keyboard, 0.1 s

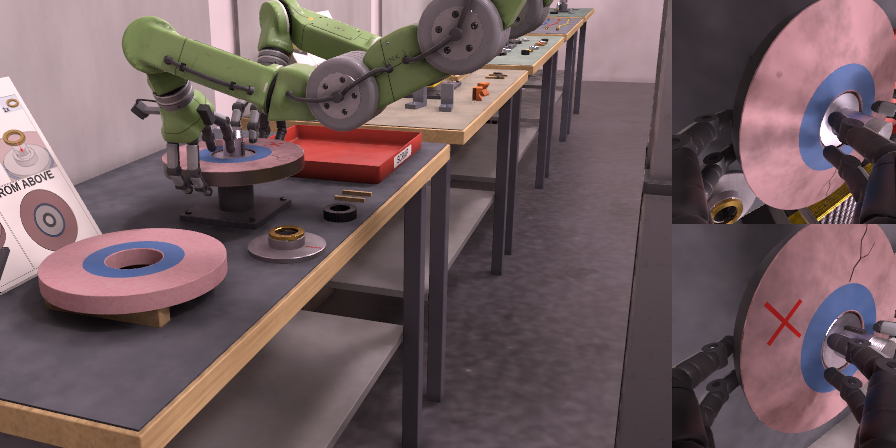R -157 330 1426, -20 85 -49, -31 -53 -79, 81, tips 18 -50 147, 18 48 147, -18 48 147, -18 -49 147. L -220 329 1269, 20 85 49, 32 -53 79, 82, tips 18 48 147, 18 -50 147, -18 -50 146, -18 48 147. Base. Camera 439, -1 33 95, 100 2 0

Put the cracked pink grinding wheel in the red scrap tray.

R> x2 L> x3
